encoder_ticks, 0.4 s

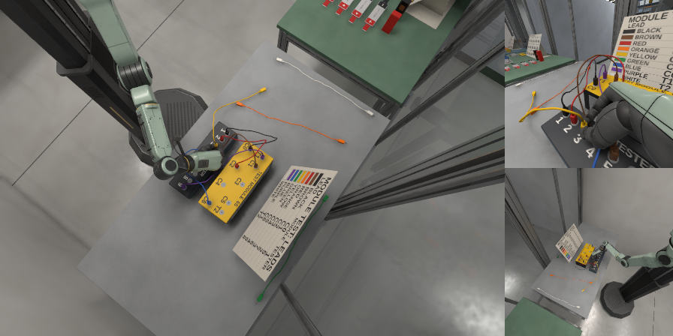R joints 78 23 60 50 -92 -49, 354 -403 83, 20 58 -79, 95 -31 1, 0, tips 19 40 148, 23 66 151, 8 54 75, -14 52 67. Torso joints 826. Base. Camera 455 -776 1289, 3 22 -98, 99 -11 0
2936,2306,2734,2621,996,1488,0,19,40,148,23,66,151,8,54,75,-14,52,67,826,0,0,2048

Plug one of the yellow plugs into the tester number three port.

2938,2299,2755,2620,984,1499,0,24,77,132,29,27,131,8,54,76,-14,51,67,826,0,0,2048
